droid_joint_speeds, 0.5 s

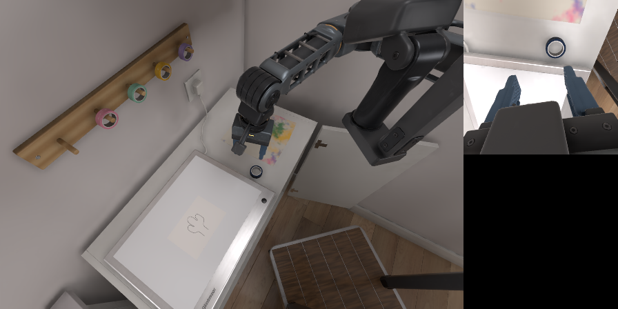R joints 0 79 -95 121 76 -89 148, 553 375 930, 0 5 -100, -46 -89 -4, 62. Torso joints 357. Camera 242 479 1446, 51 -9 -85, -22 -97 -4

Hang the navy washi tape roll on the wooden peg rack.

[0.04, -0.08, -0.20, 0.03, -0.16, 0.04, 0.13, 0.34, 0.002]
